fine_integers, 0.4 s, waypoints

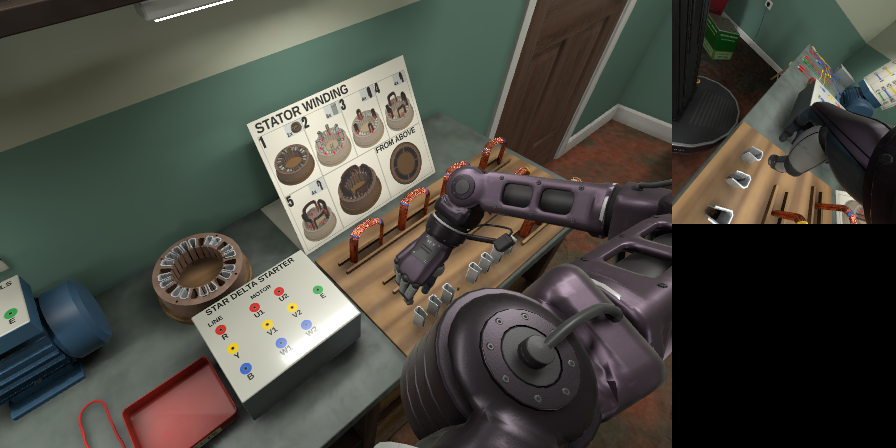R 157 -413 101, 0 1 -100, 45 89 1, 12, tips 13 22 104, 13 57 105, 6 37 62, -8 34 55, -18 32 50. Base. Camera 106 -46 674, 32 -59 -74, -90 -44 -4
15740,-41319,10103,7255,30546,93,1222,1278,2196,10421,1272,5666,10496,555,3689,6191,-834,3364,5520,-1780,3235,4987,0,0,0

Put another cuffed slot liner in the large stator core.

14406,-41029,7393,7136,30625,87,1301,1280,2103,10421,1256,5700,10486,565,3624,6198,-836,3376,5541,-1789,3315,4980,21,38,5
